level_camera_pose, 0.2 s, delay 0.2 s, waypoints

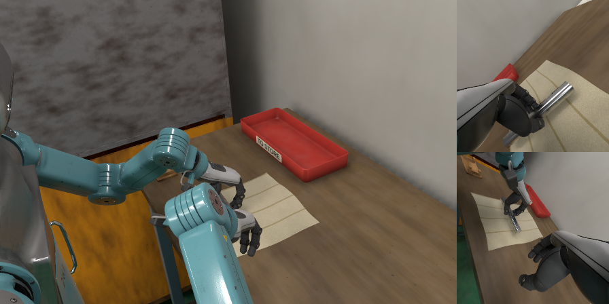R -33 575 556, 0 100 0, 57 0 82, 39, tips 15 20 124, 21 73 125, 4 74 125. L -58 633 773, 0 100 0, -90 0 -43, 19, tips 15 -29 124, 21 -63 125, 4 -63 125. Base. Camera 1547, -5 52 85, 100 9 0
R492644389500600500557500582039t500500500i500500500m500500500 L486658443500600500410500457019t500500500i500500500m500500500 B500500500

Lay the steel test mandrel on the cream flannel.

Rt500499500m500501500 L486659442500600500410500457005t502475491i499518493m500509496 B500501500
